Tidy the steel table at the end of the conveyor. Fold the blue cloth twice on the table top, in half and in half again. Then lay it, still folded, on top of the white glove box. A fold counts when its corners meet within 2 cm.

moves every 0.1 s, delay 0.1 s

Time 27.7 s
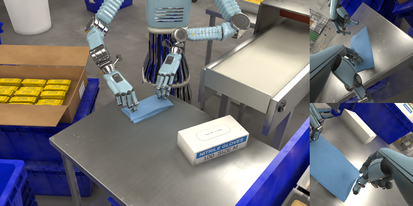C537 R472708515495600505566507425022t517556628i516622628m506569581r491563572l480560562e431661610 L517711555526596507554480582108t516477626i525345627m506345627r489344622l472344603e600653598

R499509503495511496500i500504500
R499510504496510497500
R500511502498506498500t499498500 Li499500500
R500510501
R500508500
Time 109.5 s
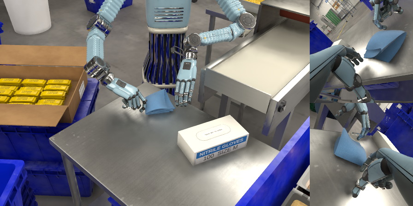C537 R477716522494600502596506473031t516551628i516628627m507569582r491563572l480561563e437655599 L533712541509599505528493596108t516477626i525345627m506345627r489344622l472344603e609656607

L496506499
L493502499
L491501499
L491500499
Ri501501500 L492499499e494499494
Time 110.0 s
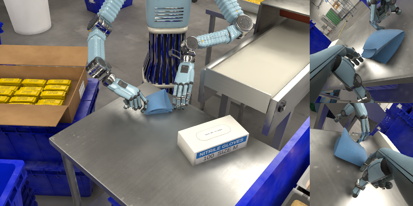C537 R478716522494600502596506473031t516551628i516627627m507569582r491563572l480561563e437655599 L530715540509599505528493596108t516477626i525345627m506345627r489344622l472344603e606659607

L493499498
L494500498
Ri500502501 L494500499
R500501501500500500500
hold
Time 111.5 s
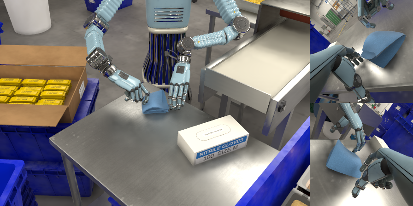C537 R481705523494600502596506472031t516551628i517628627m507569582r491563572l480561563e433654601 L526715539509599505528493596108t516477626i525345627m506345627r489344622l472344603e602659605

R518503504
R515506503
R511508502
R507509502
R505509502
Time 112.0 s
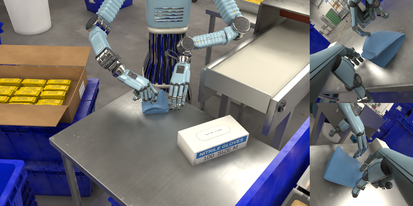C537 R490707524494600502596506472031t516551628i517628627m507569582r491563572l480561563e435656601 L526715540509599505528493596108t516477626i525345627m506345627r489344622l472344603e602659605

R505507501
R506504501
R506502501
R505501501
R504500501
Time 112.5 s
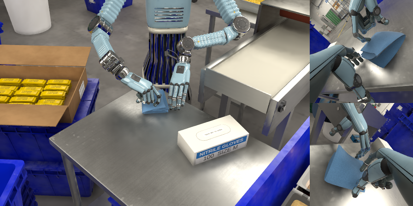C537 R493710525494600502596506472031t516551628i517628627m507569582r491563572l480561563e437658601 L526715540509599505528493596108t516477626i525345627m506345627r489344622l472344603e602659605

hold
R501500501
Ri499500501
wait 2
R502500501
R504500501
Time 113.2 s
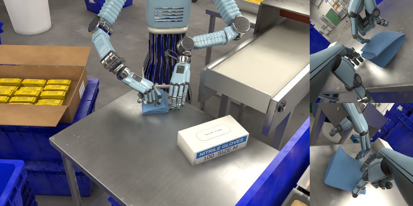C537 R494710525494600502596506472031t516551628i516628628m507569582r491563572l480561563e438658601 L526715540509599505528493596108t516477626i525345627m506345627r489344622l472344603e602659605

R505500501
R506500501i501500499
R506500501
R504499501e498498499
R502499501
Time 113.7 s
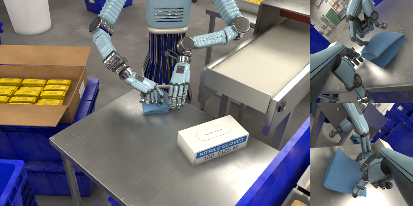C537 R496710526494600502596506472031t516551628i516628627m507569582r491563572l480561563e438658601 L526715540509599505528493596108t516477626i525345627m506345627r489344622l472344603e602659605

hold
hold
R501497500
R501494500
R500490500 L502499502
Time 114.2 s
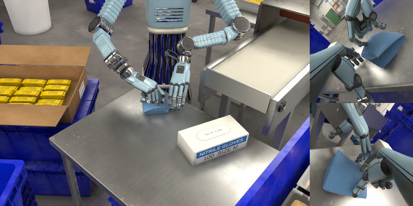C537 R497709526494600502596506472031t516551628i517628627m507569582r491563572l480561563e438658601 L526715539509599505528493596108t516477626i525345627m506345627r489344622l472344603e603659605

R499488501 L505497503
R496487502500501499500 L508491504499502499500
R494488504500502499500 L509485506499505498500
R492490505500503499500 L506479508499507498500
R490492505500504499500 L501476509499510497500
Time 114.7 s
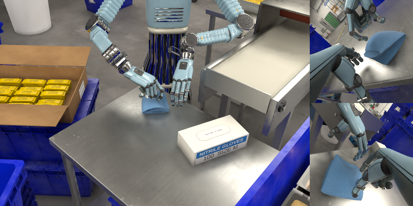C537 R495703527495600502595505470031t516551628i517628627m507569582r491563572l480561563e435656602 L530710542511599503532494594108t516477626i525345627m506345627r489344622l472344603e607657606

R489496504500503499500 L499477512499512496500
R489499503500502500500 L498479516499513497500
R494499502500502500500 L494483517497513499500
L489489518496513500500e509491502
L487493518496511500500
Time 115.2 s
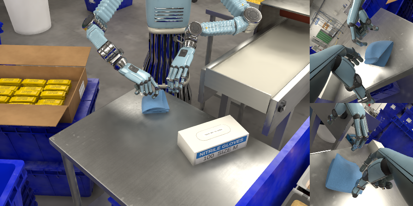C537 R491702529496600502594504465031t516551628i517628627m507569582r491563572l480561563e430657606 L528699549515599495553496585108t516477626i525345627m506345627r489344622l472344603e614649605

R500500500 L486496516497509500500
L491498509498506500500
L497499503
hold
hold
R499505500 L494505498
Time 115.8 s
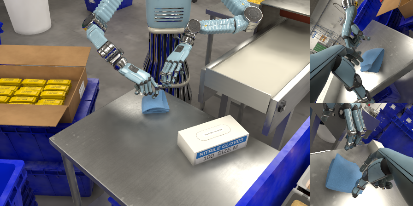C537 R491702529496600502594504465031t516551628i517628627m507569582r491563572l480561563e430656606 L523697554514598489563500578108t516477626i525345627m506345627r489344622l472344603e615648606

R497510501 L487510496
R497511501 L489515497
R498510500 L495517498
R500511501 L499517500
R500511501 L499516500
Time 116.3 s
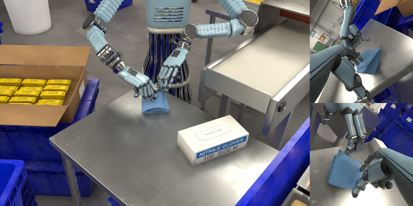C537 R490706529496600502594504465031t516551628i517628627m507569582r491563572l480561563e431658607 L519704553514598489563499578108t516477626i525345627m506345627r489344622l472344603e611652605

R499511500 L499515500
R500510500 L500513500
R500508501 L501511501
R499508502 L500510501e499503502
R496506507500502500500 L499506504e499502501
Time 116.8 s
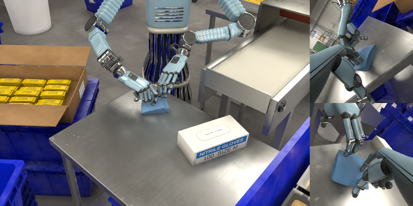C537 R490711529497600502594504465031t516551628i517628627m507569582r491563572l480561563e432660607 L519711553514598489563500578108t516477626i525345627m506345627r489344622l472344603e610656608

R493504513500505501500i500500501 L498502508i499501501e500503503
R490503519500507501500 L496501513e499505504
R488503523501508500500i500498502 L495501515e498506504
R487504526501508499500i500497502 L495501516e498506504
R487504527500509499500i500496502 L495501517i501502501e498506505
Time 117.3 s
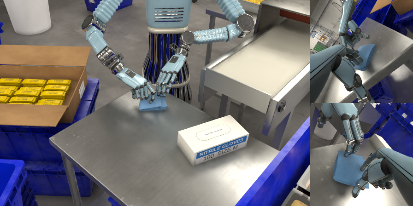C537 R486712536498600501590503456032t516551628i516631627m507569582r491563572l480561563e426662617 L518713557513598488563501578108t516477626i524344627m506345627r489344622l472344603e609659610

R486504529500510499500i501495501 L494501517e497507505
R486504530500510499500i501495501 L494501517e496507504
R487505530500510499500i501495501 L494502517i501503501e496507504
R488505529499509498500 L493501516
R489505528499508498500i501495500 L494501515
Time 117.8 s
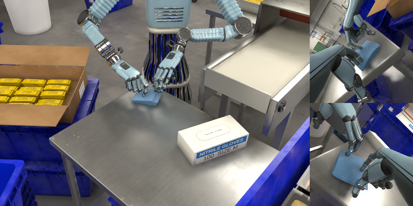C537 R480712551501600499580498440032t516551628i516629628m507569582r491563572l480561563e417664639 L514713566513598488563501578108t516477626i525344627m506345627r489344622l472344603e608663613

R490505526499508498500 L494501514
R492504522499507498500 L495501511
R493505519499505498500 L495501510
R490507518496503495500i500497501 L495497508
R487508517492501491500 L496491506
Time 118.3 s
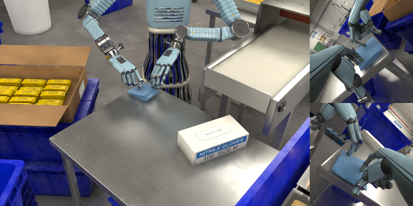C537 R475713563507600493570491430031t516551628i517627627m507569582r491563572l480561563e414664658 L511713573513598488562501578108t516477626i525345627m506345627r489344622l472344603e605666615

R485510515490500489500 L497486504
R484511513489500489500i500497500 L499484499
R486510511488500488500 L506487487
R489510510488500488500 L513490475i499499500e511482487
R491510508488501488500 L516490469e514478487
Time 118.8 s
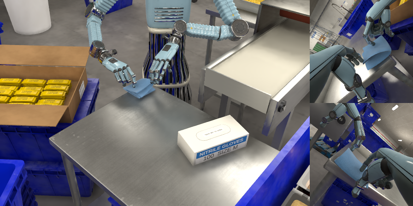C537 R469716569527592473565462434031t516551628i516628627m507569582r491563572l480561563e422669674 L511706573514598489563500578108t516477626i525346628m506345627r489344622l472344603e605664612

R493509506489501489500 L517488466e514477489
R495508504489500490500 L518486466e514476489
R497508503490500490500t500504500i500498501 L520484465e514475490
R499505501494500494500i500499500 L521482464e514474490
R501501499t500504500i500499500 L522479464e513473491
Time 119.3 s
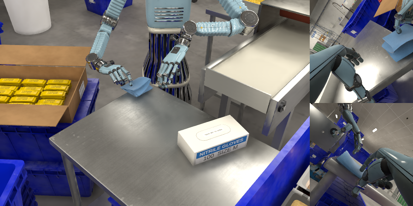C537 R467719572545576453553435446031t516551628i516629627m507569582r491563572l480561563e439679675 L520699554514598489563500578108t516477626i525345628m506345627r489344622l472344603e612651606

R501499499t499504500i501500500 L523476463498498501500e513475494
R502498499501500500500t499504499i500500501 L524473464497496502500e512477497
R502498499 L525470467495494503500e512481501
R502498498t500504499 L526466470494492504500
R502498498t500505500i500500499 L525464472493491504500
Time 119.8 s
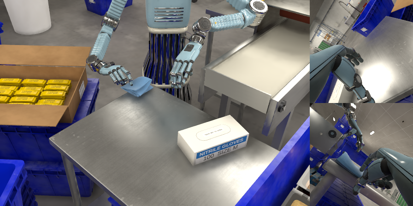C537 R467719571547575452552433446026t517557628i516630628m507570582r491563572l480561563e440680674 L533685534512598486558505581108t516477626i525345628m506345627r489344622l472344603e619638603

R501497498t499505499 L524463472493492504500
R501497499t499505500i500501500 L523464471493492504500
R502497499t499504499 L522464470493491504500
R502498499t499505499 L520465467493490504500
R501498498 L518466465493490504500e496491492
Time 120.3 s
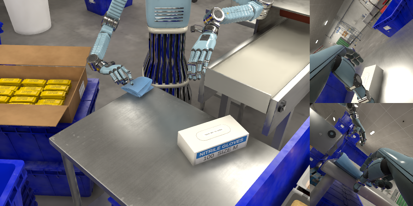C537 R468717570546575453552434446021t517562627i516630627m507570582r491563572l480561563e440680674 L546665517507597475544519588108t516477626i525345628m506345627r489344622l472344603e623631603

R501497498t499505499 L517468465493490504500
R502497499t499505502 L517469465493490504500
R502498499t499505500 L517470464493490504500
R501498499t499505499 L515474467493491504500
R501498499t499504498 L508484480
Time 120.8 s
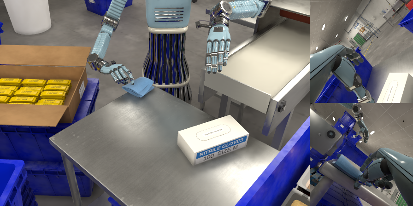C537 R469716569546575453552434446013t518570628i516631628m507569582r491563572l480561563e440680674 L556647497505594465524533591108t516477626i525345628m506345627r489344622l472344603e619627598

L502495494498498500500
hold
hold
hold
Rt499502501i500497500
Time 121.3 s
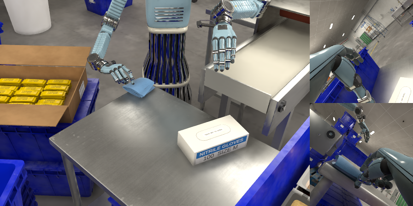C537 R469716569546575453552434446011t517572627i516630628m507570581r491563572l480561563e440680674 L558643491505592461519537591108t516477626i525345628m506345627r489344622l472344603e617627596

Rt499506499i501489500m500498497r500500497l500500497
Rt499511497i501481499m500499496r500499496l501500496
Rt500513494i502480499m500499496
Rt500514493i501484498m500499496r500500496l501500496
Rt500514495i501488498m500499496r500500496
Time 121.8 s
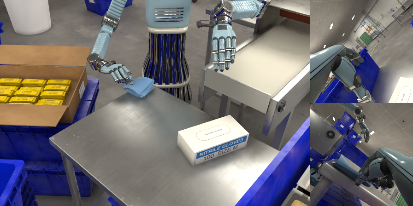C537 R469716569546575452552434446000t518580624i518613627m507570579r491562568l480561559e440680674 L558643491505592461519537591108t516477626i525345628m506345627r489344622l472344603e617627596

Rm501499496r500500496l501500497
Rm501499496r500500496l500500497
Rt499508497i501484498m501499496r499500496l500500497
Rt498509496m501499496r499500496l500500497
Ri501484498r499501497l500501497e495498501
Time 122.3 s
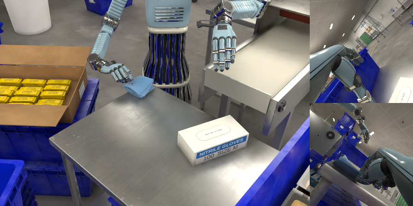C537 R469715569547574452552433447000t519587624i517613626m506566578r491562562l479561554e440680674 L558643491505592461519537591108t516477626i525345628m506345627r489344622l472344603e617627596

Rt499511495i502483498m501499496e485493500
Rr500502498l500501498e476488499
Re473485497
Rt500514493i502480497m501499496r500502499e474484495
Rr499502499e475484493
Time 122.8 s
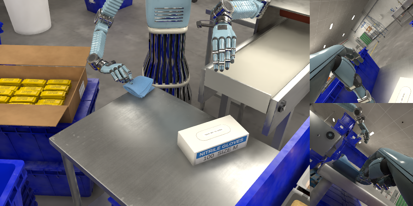C537 R469715569547574452552433447000t518587624i517613627m507567578r491563558l478562551e431675674 L558643491505592461519537591108t516477626i525345628m506345627r489344622l472344603e617627596

R500500500e480486494 L502497495499499501500
R501490499500500500500e490492500 L507486481497495502500
R504481497e498498505 L511476468495492504500
R506477495499500499500e502501506 L512474464494491504500
R507475493498500498500e505503504 L512475463494491504500
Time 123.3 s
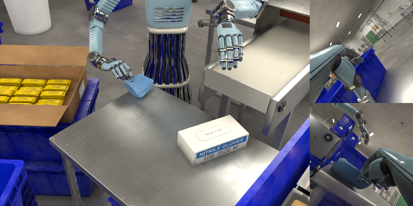C537 R471709568548573452551432448000t519589623i516610627m507567577r490565557l478562551e424670673 L561636481504590457510542590108t516477626i525345628m506345627r489344622l472344603e613626592

R508474490498500498500e507505501 L511476463494491504500
R510473486498500498500m500499496e509507497 L509476463493492503500
R511471481498500498500i503482495e506507491 L509477463493492503500
R513470477497501497500e501504484 L507481469494492503500
R516470473497501497500m501499496e498503479 L504490483
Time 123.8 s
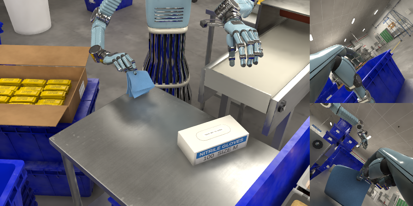C537 R476694560550570449549428450000t519590623i516610628m507568577r490565557l478562551e427673672 L567623460505586449493551586108t516477626i525345628m506345627r489344622l472344603e598621583

R518470471497501497500 L501496495
R520470468497502498500
R521472465497503498500
R522476462497503497500
R525481461498504497500e511505461
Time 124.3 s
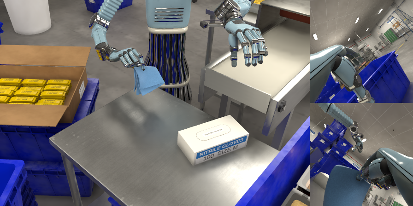C537 R487678541552564444544423453000t520590622i517610628m507568577r490565557l478562551e427675656 L567621458506585447490553584108t516477626i525345628m506345627r489344622l472344603e593619580

R528487460498507499500e516505463
R530491460498509499500e523508466
R531493462498510499500
R531495464499510500500
R531495465499510500500
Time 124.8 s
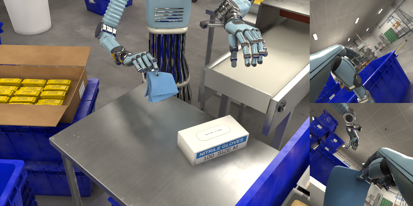C537 R502672519545561435535421450000t519590622i517610628m507568577r490565557l478562551e437679636 L567621457506585447490553584108t516477626i525345628m506345627r489344622l472344603e593619580

R530496467499510500500
R530498468499509500500
R530498469499509500500
R529498471499509500500
R528499473499508500500
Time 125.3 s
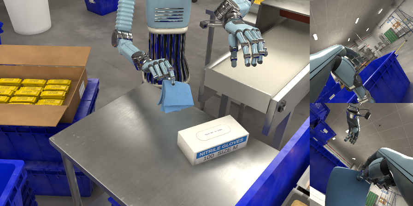C537 R518670500534559427525419446000t519590622i517610628m507568577r490565557l478562551e460681622 L567621457506585447490553584108t516477626i525345628m506345627r489344622l472344603e593619580

R527500474499507500500e561492487
R527500475499507500500e559486487
R527501476500507500500e557480487
R524502481500506500500e548479488
R515501491
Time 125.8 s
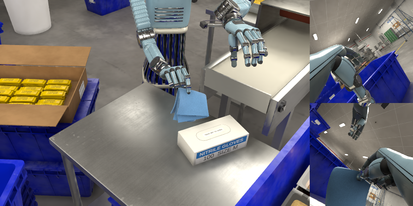C537 R531669485525558422518418445000t519590622i517610628m507568577r490565557l478562551e491675613 L567621457506585447490553584108t516477626i525345628m506345627r489344622l472344603e593619580

hold
L499499501
R500500501
R501500501500501500500
hold
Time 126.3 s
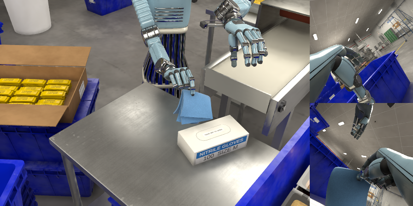C537 R534670484523558422517418445000t519590622i517610628m507568577r490565557l478562551e498672612 L567621457506585447490553584108t516477626i525345628m506345627r489344622l472344603e593619580

hold
R499500500
hold
hold
hold
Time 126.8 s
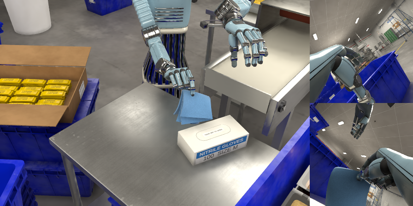C537 R534670484523558422517418445000t519590622i517610628m507568577r490565557l478562551e499672612 L567621457506585447490553584108t516477626i525345628m506345627r489344622l472344603e593619580

hold
hold
hold
hold
hold
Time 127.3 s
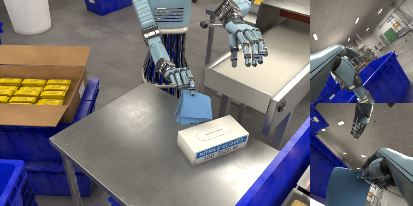C537 R534670484523558422517418445000t519590622i517610628m507568577r490565557l478562551e499672612 L567621457506585447490553584108t516477626i525345628m506345627r489344622l472344603e593619580

hold
hold
hold
hold
hold
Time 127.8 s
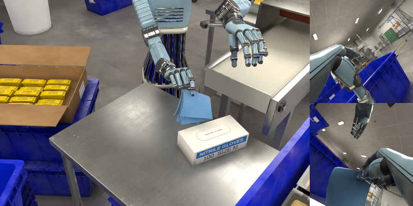C537 R534670484523558422517418445000t519590622i517610628m507568577r490565557l478562551e499672612 L567621457506585447490553584108t516477626i525345628m506345627r489344622l472344603e593619580

hold
R500499501
L499498500
R500499500e495507499 Le501501499
Re492513498 L500499501e503504498
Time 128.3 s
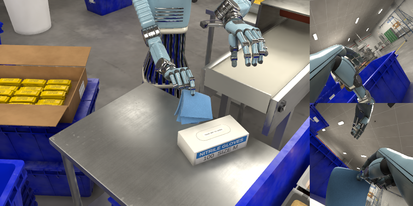C537 R534669484523558422517418445000t519590622i517610628m507568577r490565557l478562551e499672612 L567620457506585447490553584108t516477626i525345628m506345627r489344622l472344603e593619580

R499499500e492516498 Le503506498
Re491517497 L500497501e503506497
R500498501e488520496 Le502507496
Re486521494 Le502509495
Re484522492 L500498500e502510495
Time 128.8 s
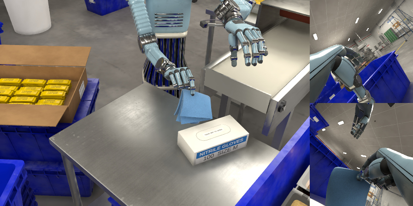C537 R534669484523558422517419444000t519590622i517610628m507568577r490565557l478562551e493681610 L567621458506585448490553584108t516477626i525345628m506345627r489344622l472344603e595622579

Re482522490 Le503510495
Re482521489 Le502510495
Re484520488 Le502510495
Re485519488 Le502510494
Re486518487 Le502511494
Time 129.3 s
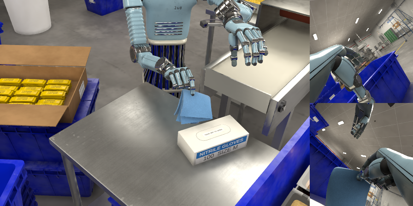C537 R534669484523558422516419444000t519590622i517610628m507568577r490565557l478562551e484693605 L567620458506585447490553584108t516477626i525345628m506345627r489344622l472344603e596628576

Re487518487 L499500500e501511494
R500500501e489517487 Le501510494
Re491514489 Le501509495
Re494511491 L500499501e501508496
Re496509493 L500500501e501506497
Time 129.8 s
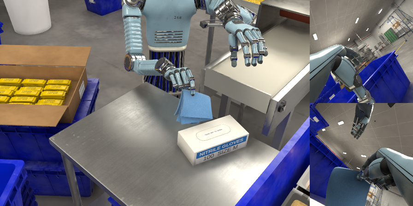C537 R534669484523558422517419444000t519590622i517610628m507568577r490565557l478562551e477702598 L567621457506585447490553584108t516477626i525345628m506345627r489344622l472344603e597634573

R500500500e497507494 Le500505497
R500501500e498505497
Re499503499
hold
hold
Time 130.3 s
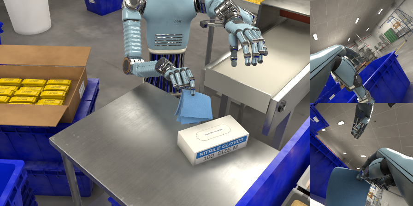C537 R534669484523558422517418445000t519590622i517610628m507568577r490565557l478562551e475705595 L567621458506585447490553584108t516477626i525345628m506345627r489344622l472344603e597636571

hold
hold
hold
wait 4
R507500487501500500500
R514500473e507481478
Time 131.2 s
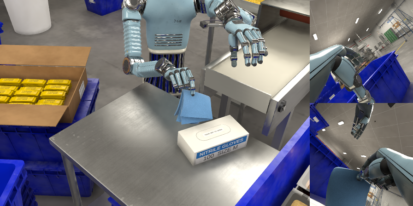C537 R534670483523558422517419444000t519590622i517610628m507568577r490565557l478562551e475705595 L567621458506585447490553584108t516477626i525345628m506345627r489344622l472344603e597636571

R517500468501500500500e507475473
R516501467502500501500e512473474
R517501466e518470476
R517502466501500500500e523468478
R515505470501500500500e525472483
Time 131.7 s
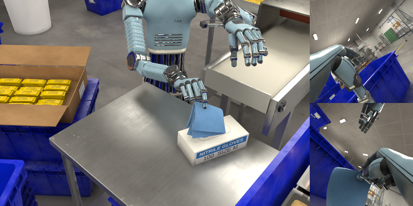C537 R543670464523560423517420442000t519590622i517610628m507568577r490565557l478562551e482692582 L567621458506585447490553584108t516477626i525345628m506345627r489344622l472344603e597636572

R513509476501500500500e524474487
R511513480502500500500
R509516488 L500499501
R504519495501500501500
R497516504502500501500
